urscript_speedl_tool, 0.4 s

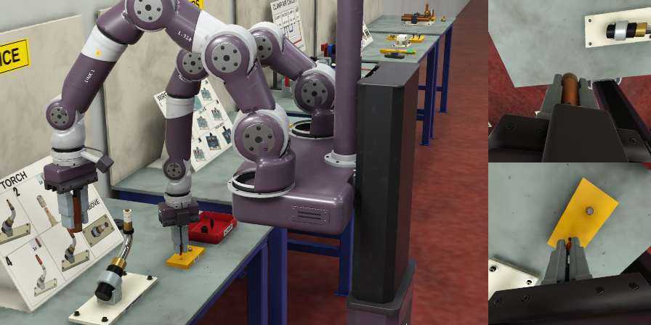R -175 822 1772, 0 100 0, 94 0 34, 8. L -348 585 1401, 0 100 0, 62 0 78, 25. Base. Camera 1668, 0 32 95, 100 1 0

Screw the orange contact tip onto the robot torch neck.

speedl(in_tool([0.000, 0.001, -0.086, 0.01, 0.00, -0.29]), a=5) # right
rq_move(255) # right
speedl(in_tool([0.000, 0.000, 0.000, 0.00, 0.00, 0.00]), a=5) # left
rq_move(255) # left
set_base([0.000, 0.000, 0.000])
